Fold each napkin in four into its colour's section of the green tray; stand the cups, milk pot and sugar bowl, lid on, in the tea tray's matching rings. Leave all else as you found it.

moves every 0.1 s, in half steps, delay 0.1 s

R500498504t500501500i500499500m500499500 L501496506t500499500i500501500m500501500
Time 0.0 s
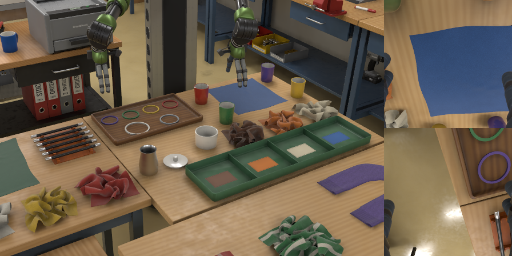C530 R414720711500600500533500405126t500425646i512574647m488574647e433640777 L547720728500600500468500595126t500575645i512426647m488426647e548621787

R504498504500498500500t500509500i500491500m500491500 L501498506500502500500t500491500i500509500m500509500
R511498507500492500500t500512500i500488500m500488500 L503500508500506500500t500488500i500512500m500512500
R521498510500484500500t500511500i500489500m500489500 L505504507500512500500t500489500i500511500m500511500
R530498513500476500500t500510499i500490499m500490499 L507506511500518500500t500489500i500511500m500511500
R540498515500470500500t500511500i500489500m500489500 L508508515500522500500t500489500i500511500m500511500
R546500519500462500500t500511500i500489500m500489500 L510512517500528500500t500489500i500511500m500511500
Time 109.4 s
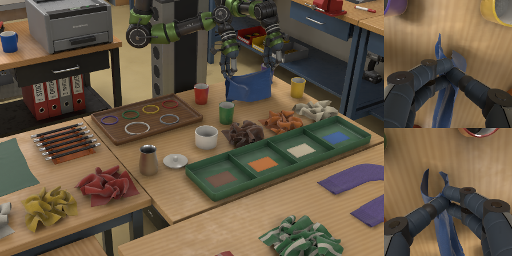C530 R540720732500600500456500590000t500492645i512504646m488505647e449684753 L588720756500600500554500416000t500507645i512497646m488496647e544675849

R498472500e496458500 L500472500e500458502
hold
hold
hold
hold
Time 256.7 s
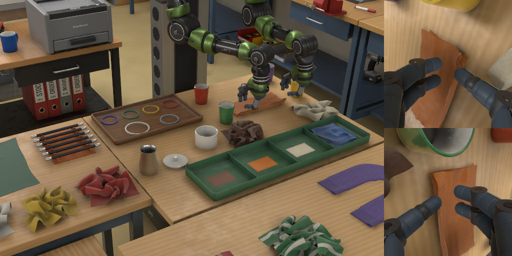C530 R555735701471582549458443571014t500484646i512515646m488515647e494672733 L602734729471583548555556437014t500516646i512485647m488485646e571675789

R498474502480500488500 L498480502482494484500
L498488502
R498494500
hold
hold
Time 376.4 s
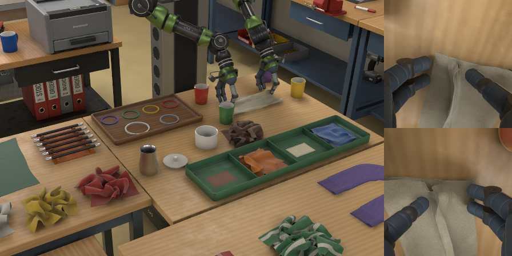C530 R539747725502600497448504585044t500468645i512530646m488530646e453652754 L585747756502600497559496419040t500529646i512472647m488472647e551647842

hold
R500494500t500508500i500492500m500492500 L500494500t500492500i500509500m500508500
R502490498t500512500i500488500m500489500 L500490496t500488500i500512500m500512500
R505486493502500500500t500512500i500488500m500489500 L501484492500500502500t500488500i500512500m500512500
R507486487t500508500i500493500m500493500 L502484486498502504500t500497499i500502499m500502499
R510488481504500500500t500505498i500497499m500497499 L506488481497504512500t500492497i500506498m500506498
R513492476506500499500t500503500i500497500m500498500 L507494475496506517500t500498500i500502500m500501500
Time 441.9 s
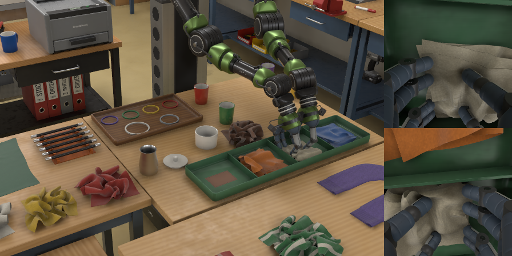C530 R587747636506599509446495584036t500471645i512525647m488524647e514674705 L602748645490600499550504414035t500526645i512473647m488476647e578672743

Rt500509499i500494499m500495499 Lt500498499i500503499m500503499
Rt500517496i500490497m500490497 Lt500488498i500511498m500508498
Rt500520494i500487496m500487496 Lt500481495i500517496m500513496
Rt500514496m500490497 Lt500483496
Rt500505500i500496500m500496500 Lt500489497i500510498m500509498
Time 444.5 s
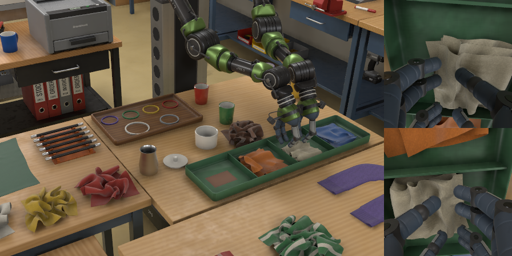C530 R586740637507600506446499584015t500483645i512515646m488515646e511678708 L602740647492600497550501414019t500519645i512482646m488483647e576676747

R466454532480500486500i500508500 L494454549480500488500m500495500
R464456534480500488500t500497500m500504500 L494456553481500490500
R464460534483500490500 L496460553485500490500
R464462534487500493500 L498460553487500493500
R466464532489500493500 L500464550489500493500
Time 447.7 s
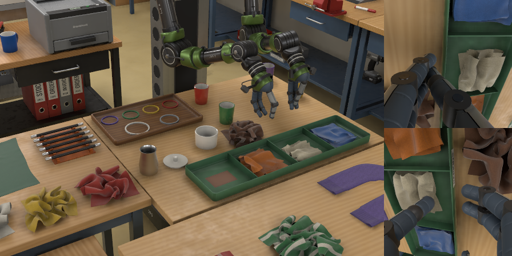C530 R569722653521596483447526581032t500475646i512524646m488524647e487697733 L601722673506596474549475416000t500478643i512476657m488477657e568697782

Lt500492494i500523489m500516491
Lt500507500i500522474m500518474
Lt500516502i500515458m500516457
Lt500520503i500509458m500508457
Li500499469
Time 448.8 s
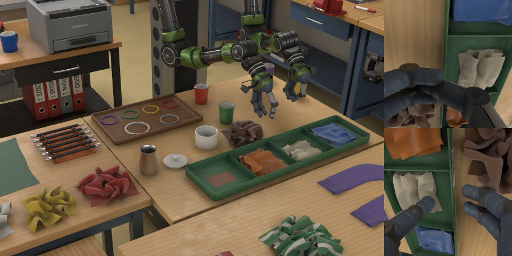C530 R569722653521596483447526581030t500476646i512524647m488524647e487697733 L601722673506596474549475416000t500473627i512487619m488486619e568697782

Rt500554488i500488507m500488507
Rt500551482i500489505m500487505 Lt500523517
Rt500534483
Ri500492500m500492500
Rt500512492i500494499m500494499
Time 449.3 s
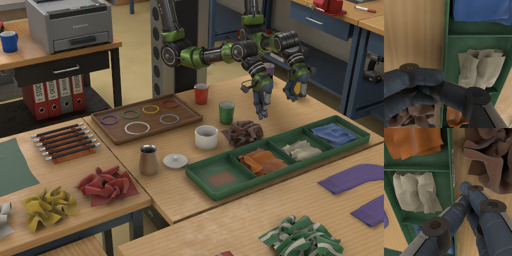C530 R569722653521596483447526581000t500522643i512523657m488523657e487697733 L601722673506596474549475416000t500473627i512487619m488486619e568697782

Rt500507494i500484491m500484491
Rt500493500i500479474m500482474
Rt500485502i500485458m500484457
Rt500481503i500490458m500492456
Rt500483504i500496470m500498469
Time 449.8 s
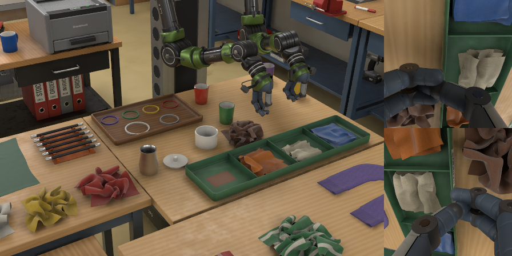C530 R569722653521596483447526581000t500520639i512509632m488509632e487697733 L601722673506596474549475416000t500473627i512487619m488486619e568697782

Rt500483508i500501482
Rt500482512i500498486m500498486
Rt500482513i500499488m500498488
Ri500498489 Lt500524518i500500497m500501497
Rt500481514 Lt500542524i500492512m500493511
Lt500568526i500468527m500469527
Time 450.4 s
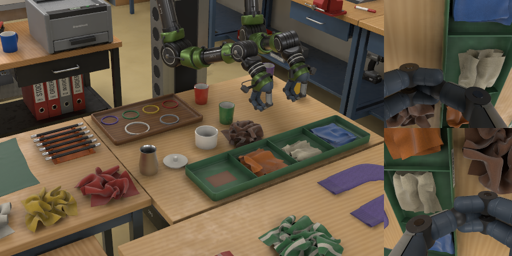C530 R569722653521596483447526581000t500527627i512514619m488515619e487697733 L601722673506596474549475416000t500474627i512487619m488486619e568697782

Rt500481515 Lt500587521i500450527m500451527
Rt500481515 Lt500589514i500438519m500438519
Lt500572504i500447508m500448506
Lt500533492i500477498m500477497
Li500492498m500492498
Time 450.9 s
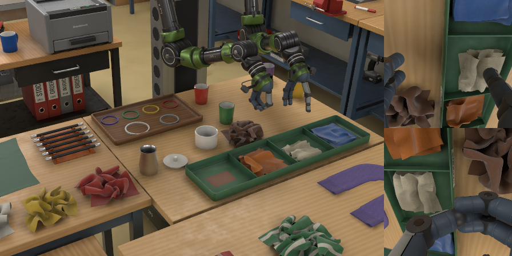C530 R569722653521596483447526581000t500527626i512514619m488515619e487697733 L601722673506597474549475416109t500560650i512434649m488434649e568697782

hold
Rt500482514i500498496m500498496 Li500498499
Rt500464522i500507511m500506511
Rt500435527i500531527m500530527
Rt500413522i500549528m500549528
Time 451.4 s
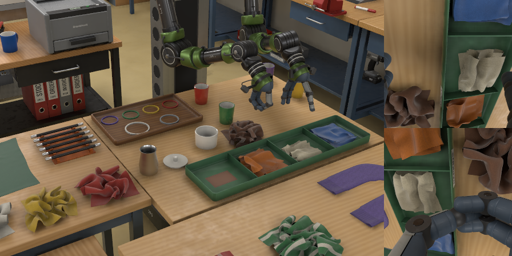C530 R569722653521596483447526581000t500526628i512513620m488514621e487697733 L601722673506596474549475416126t500575645i512427647m488426647e568697782

Rt500408514i500561519m500561519
Rt500429501
Rt500468493i500522498
Rt500487496m500508499
hold
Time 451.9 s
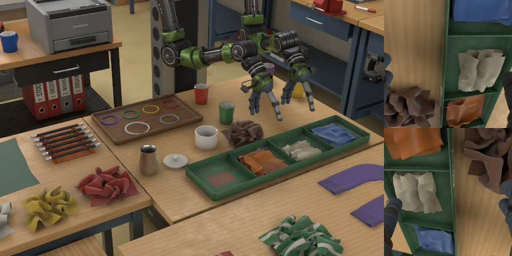C530 R569722653521596483447526581123t500431648i512571647m488571647e487697733 L601722673506596474549475416126t500575645i512426647m488426647e568697782

R494498501t500506499i500491500m500491500 L495500505t500491500i500508500m500509500
R482496498502502500500t500511499i500488500m500487500 L489500509502502502500t500488500i500512500m500512500
R465492496504506500500 L480502516502504504500t500488500i500512500m500511500
R447490492506510501500t500510499i500491499m500491499 L468502522504508504500t500489499i500511499m500510499
R430488490508514501500t500511499i500490499m500490499 L455504529507510505500t500489500i500511500m500511500
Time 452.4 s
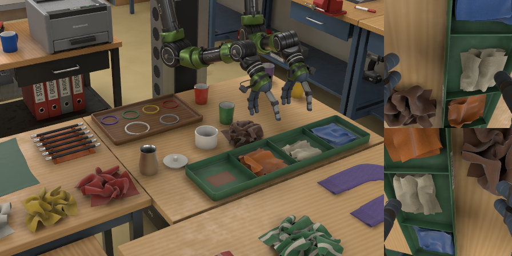C530 R567721653521596483448525582110t500435646i512563647m488562647e486697733 L600722674505597475548476416110t500564646i512437647m488437647e568697783

R418486491510516503500t500512500i500489500m500489500 L446504535509512505500t500489500i500511500m500511500
R415484494510518503500t500512500i500489500m500488500 L438506537509514507500t500488500i500512500m500512500
R417486500512520503500t500513500i500488500m500488500 L434508540509514507500t500488500i500512500m500512500
R424488505512518503500t500512500i500488500m500488500 L432508540511516509500t500488500i500512500m500512500
R433490510511514505500t500512500i500488500m500488500 L430508540516520512500t500488500i500512500m500512500
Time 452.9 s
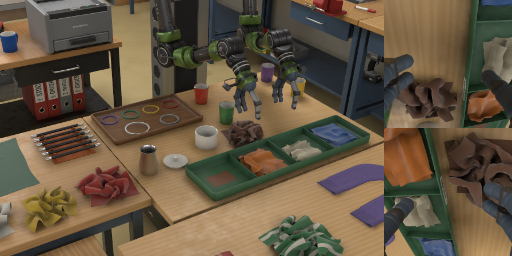C530 R552719651518597488457519588078t500452645i512548647m488547647e482699735 L590724680499598480542482411077t500547646i512454647m488453647e566699788

R439492515509510505500t500512500i500488500m500488500 L428510539522522514500t500488500i500512500m500512500
R444492519509508505500t500512500i500488500m500488500 L424508537524524515500t500488500i500512500m500512500
R446492522509508505500t500512500i500488500m500488500 L422510537526524515500t500488500i500512500m500512500
R448492524509508505500t500512500i500488500m500488500 L420510538526524515500t500489500i500512500m500512500
R453494528509508505500t500503500i500498500m500498500 L422514535526524515500t500497499i500503499m500503499
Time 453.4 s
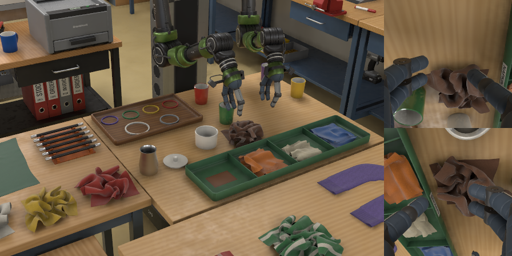C530 R540717654515599493464512592044t500470645i512531647m488530647e478700737 L575726688489599494529497404043t500530646i512470647m488470647e564699789

R457494527509508505500t500508498i500493499m500494499 L425516531526524517500t500491497i500507498m500507498
R461494525509506505500t500501500i500499500m500499500 L433524526522522516500t500498500i500501500m500501500
R463498525509506505500t500508498i500493498m500493498 L440534523518516512500t500492498i500506499m500506499
R468498522t500500501i500498500m500498500 L446550518511510507500t500489497i500509498m500509498
R472498519504504504500t500504499i500496499m500496499 L449566514t500500501i500500501m500500501
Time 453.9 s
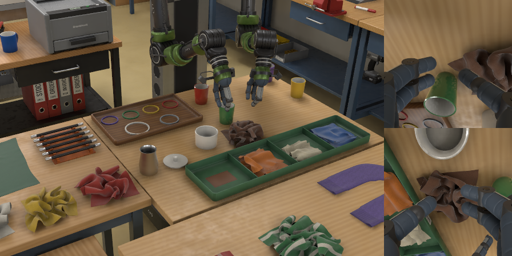C530 R531717658512599498468506595027t500478645i512523646m488523646e475700740 L560730694480597512514515402026t500521645i512478646m488477646e563698787

R480498514t500498501i500500501m500500501 L457574509t500497500i500503500m500503500
R487498510502502502500 L464574502t500508503i500496502m500497502
L471562497
L477548495
L485532496
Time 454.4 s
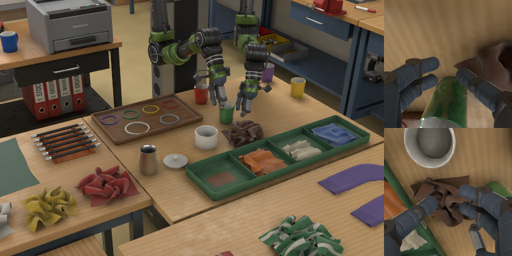C530 R527717661511599500470503595025t500479645i512521647m488521646e473701742 L552743695479596516512518402022t500520645i512481646m488480646e561699789

Lm500499500
hold
hold
hold
L500502502
L498504504
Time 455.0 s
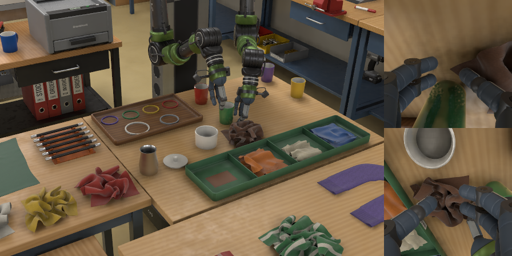C530 R527716661511599500470503595025t500478645i512521647m488521647e473701742 L550747694479596515512518402026t500522646i512480647m488479647e561699789

L498506504
L496508504
L496510504
hold
hold
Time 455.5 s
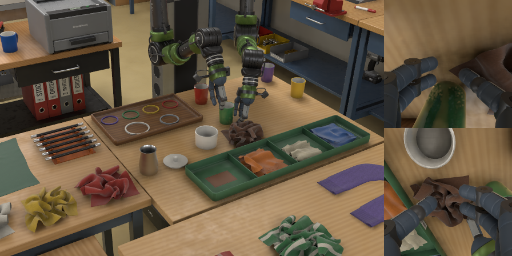C530 R527716661511599500470503595025t500478645i512521647m488521647e473700742 L550748694479597515512517402025t500522645i512480647m488479647e561699790

L498506504
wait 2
L503506508t500502501
L509506509
L520506514502496500500
L531508521504494498500t500502501
L543508525504492498500
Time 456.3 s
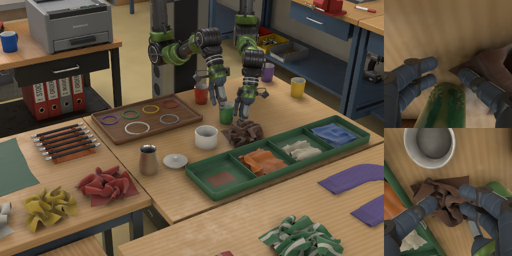C530 R527717661511599500470503595025t500478645i512521647m488521647e473701742 L550748695479597514512517402025t500521645i512480647m488479647e561699790

L552510530504490496500t500503502
L559512535504488496500
L559512537505486493500t500504502
L561512541505486493500
L559514543505484493500t500505502
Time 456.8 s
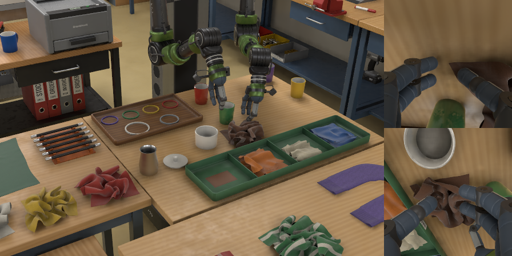C530 R527716661511599500470503595025t500478645i512521647m488521647e473700742 L559748698479597513518517403024t500520645i512480647m488479647e562700795

L560512545505484493500
L560512545505482493500t500506502
L560512545505482493500
L560512547505482493500t500507502
L558512548505482493500
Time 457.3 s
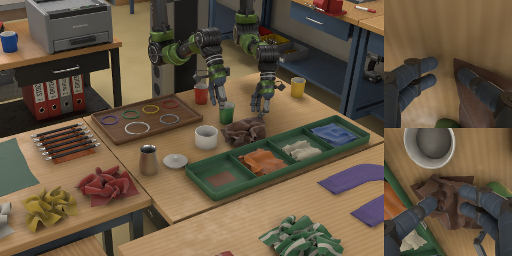C530 R527717661511599500470503595025t500478645i512521647m488521647e474700742 L571748706482598512530517406024t500520645i512480647m488479647e563701801

L558510548505482493500
L556510548505482493500
L556510548505482493500t500506502
L556510550505484493500
L554510550505484493500t500506501
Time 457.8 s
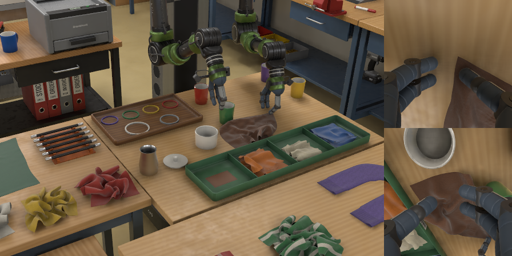C530 R527717661511599500470503595025t500478645i512521647m488521647e474701742 L582748714485598511542516411026t500522646i512480647m488479647e562701807

L552508552503486494500
L550508552503486494500
L549508555503486494500
L547508555503486494500t500503501
L544506553503486494500
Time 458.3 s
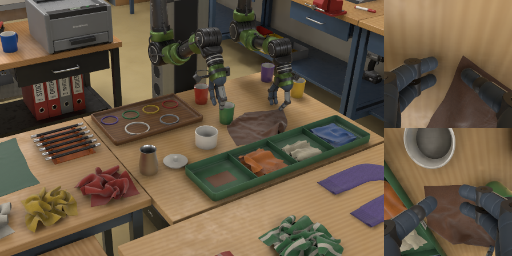C530 R527716661511599500470503595025t500478645i512521647m488521647e474701742 L591748722488599510550515415028t500524646i512480647m488479647e560701812

L540506550503488494500t500502501
L533506544503490494500t500501501
L527506537502492496500
L517506528502494498500t500501501
Lt500501501
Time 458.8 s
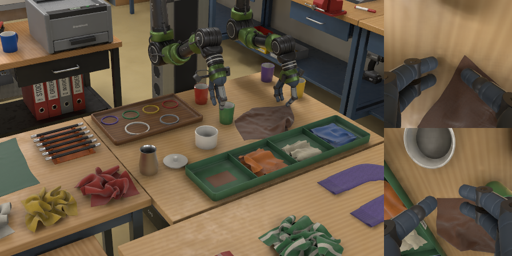C530 R527716661511599500470503595025t500478645i512521647m488521647e474701742 L600748731492599510558513419028t500524646i512480647m488479647e557701817

Lt500500501
hold
hold
hold
L502506502
L508506497
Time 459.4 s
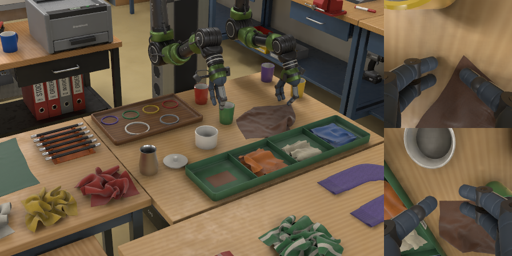C530 R527716661511599500470503595025t500478645i512521647m488521647e474700742 L601748733492599509559512420026t500523646i512480647m488479647e557701818

L517506490502498500500t500501500
L526506481
L535508474
L539508471
L539508469502500500500t500505502
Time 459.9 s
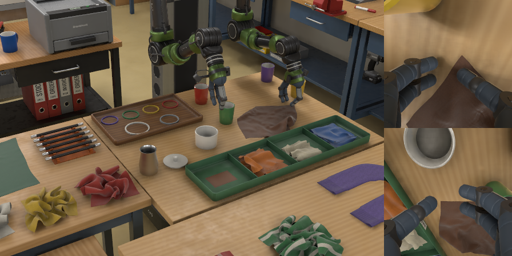C530 R527716661510599500470503595025t500478645i512521647m488521647e474700742 L606749729492599510560513421022t500519645i512480647m488479647e559701814

L539510469t500506502
L535510470t500507502
L529510474t500509503
L520510484t500510503
Lt500511503
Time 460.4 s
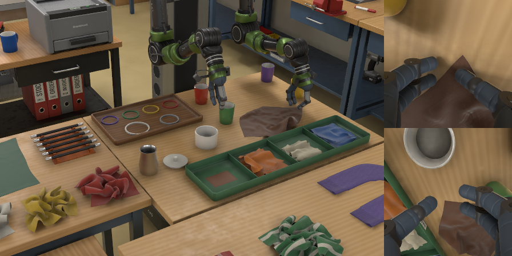C530 R527716661511599500470503595025t500478645i512521647m488521647e474700742 L612749723493599510560513421021t500517644i512480647m488479647e563701806

Lt500512503
Lt500513504
L500510502t500514504
hold
Lt500514503
R505500505 Lt500514503
R510500515498496500500 Lt500514503
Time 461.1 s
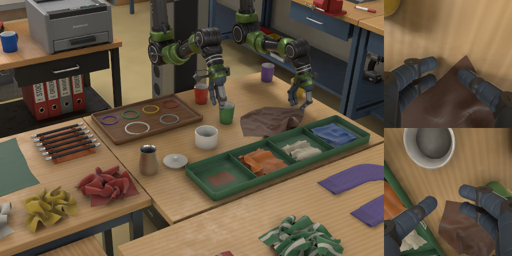C530 R527716661511599500470503595025t500478645i512521647m488521647e474700742 L613749722493599510560512421024t500520645i512480647m488479647e564701805

R520500530498492498500
R529500545496486498500 Lt500513503
R539500558496482496500 Lt500513503
R546504569494478497500 Lt500513503
R553506576493474495500
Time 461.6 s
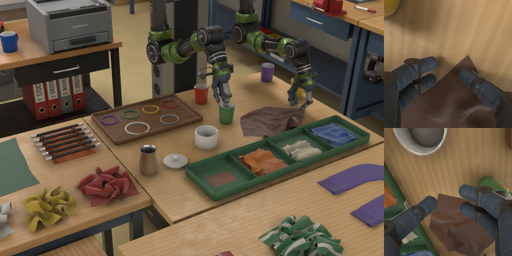C530 R532717668511599499463506593025t500478645i512521647m488521647e472701745 L613748722493599510560512421025t500522645i512480647m488479647e564701805

R558506580493472495500
R560508580493472495500
R562510579491474495500
R564516579489474495500
R564520579489474495500
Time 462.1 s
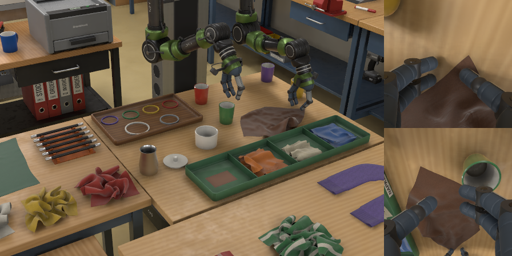C530 R544718684515599495447512584025t500478645i512521647m488521647e467701751 L613748722493599510560512421026t500522645i512480647m488479647e564701805

R563526577489472495500
R563530575489472495500
R563534571489474493500 Lt500512503
R562536569489476493500
R562542567491478493500
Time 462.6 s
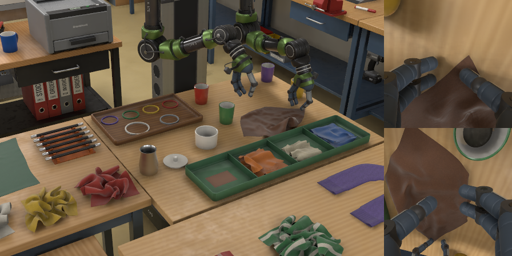C530 R556724698519598490433520572025t500478645i512521647m488521647e462701754 L613748722493599510560512421026t500522645i512480647m488479647e564701805

R564548567495484491500
R564556563499488488500 Lt500512503
R557564558503490488500
R543570543503492490500
R525570527 Lt500511503
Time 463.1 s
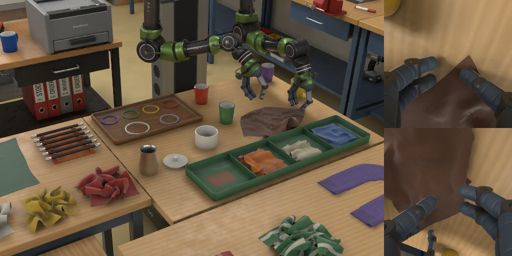C530 R568734711526596490428526564025t500478645i512521647m488521647e461701754 L613748722493599510560512421026t500523646i512480647m488479647e564701805

R512566513
R505556505
R502540502500500498500
R500524500
hold
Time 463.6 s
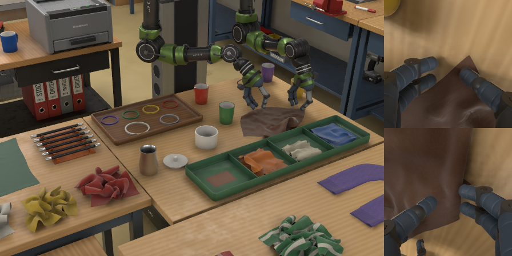C530 R571745713529595491427528563025t500478645i512521647m488521647e460701754 L613748722493599510560512421026t500523646i512480647m488479647e564701805

Lt500510503
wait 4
R502500498 Lt500510502
R504500498
hold
hold
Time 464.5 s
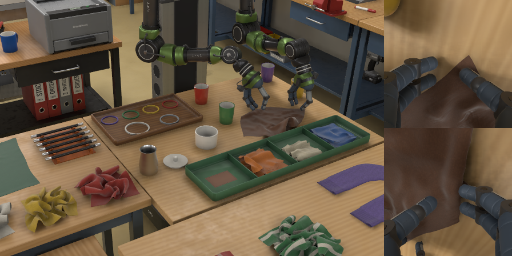C530 R571746713529595491428528563025t500478645i512521647m488521647e460701754 L613748722493599509560512421026t500522646i512480647m488479647e564701805

hold
R500502500
R502506502
hold
hold
hold
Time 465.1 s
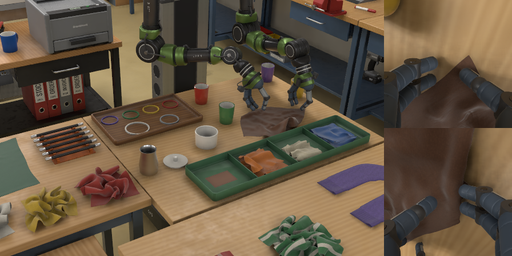C530 R571747713529595491428528563025t500478645i512521647m488521647e460701754 L613748722493599509560512421026t500522646i512480647m488479647e564701805

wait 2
R500504500
R502506500 Lt500509502
R502508498
R502506498
R502508498
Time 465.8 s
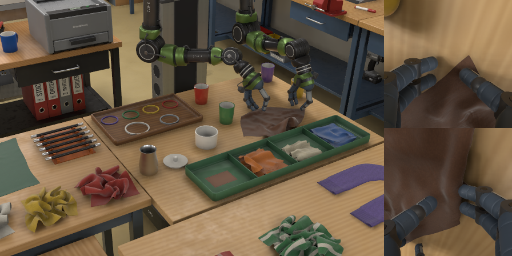C530 R571748713529595491428528563025t500478645i512520646m488521647e460701754 L613748722493599509560512421026t500522646i512480647m488479647e564701805

R502508500
R502506500
Ri500503501
hold
Ri500504502
Lt500509502
Ri500505502
hold
Ri500506502 Lt500508502
R498504502
R496506504
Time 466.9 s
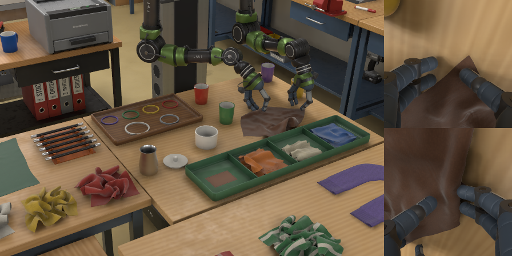C530 R572748713529595491428528563024t500478645i512519646m488521647e460701754 L613748722493599509560512421026t500523645i512480647m488479647e564701805

R491506509i500507503
R486508516
R480510518i500508503
R477510523i500509503
R477512523i500511503
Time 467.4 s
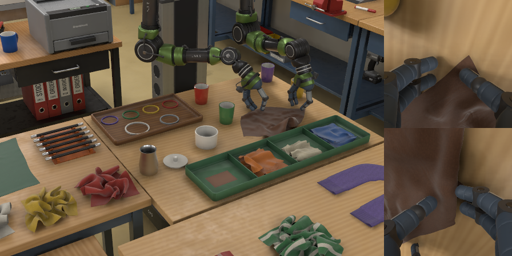C530 R570748715529595490428528563023t500478645i512517646m488521647e458701754 L613748722493599509560512421026t500522645i512480647m488479647e564701805

R477512523i500513503
R478514521i500514503
R480514518i500515504
R486512514i500517504
Ri500518505m500503501
